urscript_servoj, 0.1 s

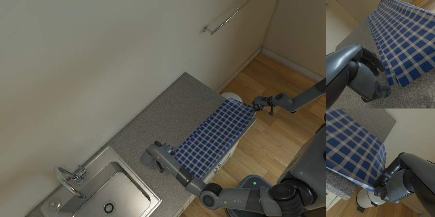R joints 51 96 -103 131 0 -38 103, 436 -289 945, -1 1 -100, 100 0 -1, 0, tips 16 38 123, 24 49 124, 6 51 124, -13 47 121. L joints 46 41 -17 53 83 -93 -85, 632 340 983, 1 0 -100, -4 100 0, 34, tips 17 -22 123, 26 -72 124, 6 -72 125, -15 -73 121. Torso joints 780. Camera 250 567 2276, 42 -30 -86, -71 -70 -11
servoj([0.8939, 1.6819, -1.7955, 2.2933, -0.0007, -0.6636, 1.8026]) # right
rq_move(255) # right
set_thumb([0.016, 0.038, 0.123]) # right
set_index([0.024, 0.049, 0.124]) # right
set_middle([0.006, 0.051, 0.124]) # right
set_ring([-0.013, 0.047, 0.121]) # right
servoj([0.7970, 0.7149, -0.2963, 0.9251, 1.4479, -1.6150, -1.4829]) # left
rq_move(165) # left
set_thumb([0.017, -0.022, 0.123]) # left
set_index([0.026, -0.072, 0.124]) # left
set_middle([0.006, -0.072, 0.125]) # left
set_ring([-0.015, -0.073, 0.121]) # left
set_torso([0.780])

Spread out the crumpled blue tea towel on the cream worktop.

servoj([0.8942, 1.6816, -1.7958, 2.2937, 0.0002, -0.6645, 1.8025]) # right
set_thumb([0.022, 0.070, 0.107]) # right
set_index([0.022, 0.029, 0.115]) # right
set_middle([0.006, 0.042, 0.119]) # right
set_ring([-0.012, 0.047, 0.121]) # right
servoj([0.7963, 0.7153, -0.2959, 0.9261, 1.4476, -1.6145, -1.4810]) # left
rq_move(164) # left
set_thumb([0.017, -0.021, 0.123]) # left
set_middle([0.006, -0.072, 0.124]) # left
